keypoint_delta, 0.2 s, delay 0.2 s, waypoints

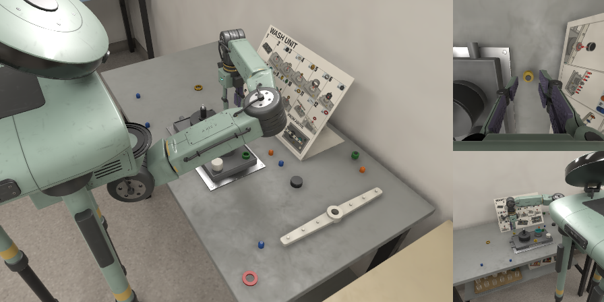R 17 768 1047, 0 100 0, 86 0 50, 39. Base. Camera 824, 0 69 72, 100 0 0

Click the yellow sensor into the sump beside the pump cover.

R500524500500499500500499500 B500500500
